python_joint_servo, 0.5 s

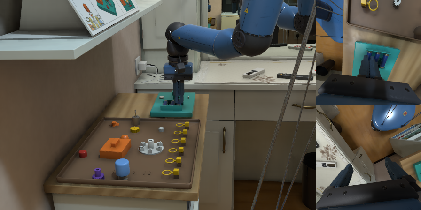R joints 35 -6 118 0 -112 -35, 334 -391 157, 0 0 -100, 0 100 0, 94. L joints -28 9 83 0 -92 -42, 445 25 56, 0 0 -100, 93 35 0, 6. Torso joints 845. Base. Camera -92 1110 481, 47 -81 -34, -87 -48 -5
right.servo_j([0.604, -0.101, 2.059, 0.000, -1.958, -0.604])
right.gripper.move(0.094)
left.servo_j([-0.482, 0.157, 1.445, -0.001, -1.602, -0.727])
left.gripper.move(0.006)
torso.move(0.845)
base.move(0.000, 0.000, 0.000)

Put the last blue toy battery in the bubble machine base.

right.servo_j([0.602, -0.099, 2.056, -0.001, -1.959, -0.602])
left.servo_j([-0.479, 0.159, 1.421, 0.000, -1.582, -0.730])
left.gripper.move(0.008)
